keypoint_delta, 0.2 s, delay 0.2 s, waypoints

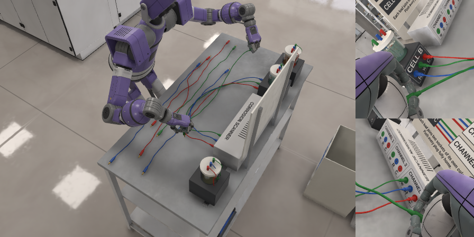R -9 1192 885, 14 98 -10, 99 -13 10, 0, tips 18 36 106, 18 57 107, 7 45 62, -10 43 55. L 373 1192 1441, 11 99 -9, -27 11 96, 0, tips 18 -37 105, 19 -57 108, 6 -44 64, -10 -42 56. Base. Camera 1331, -3 78 63, 100 3 0

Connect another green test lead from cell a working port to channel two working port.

R500500500496501500504499500t501508496i502490494m500500500r500500500 L500499499t503480487i505520486m500500500r500500500 B512540500
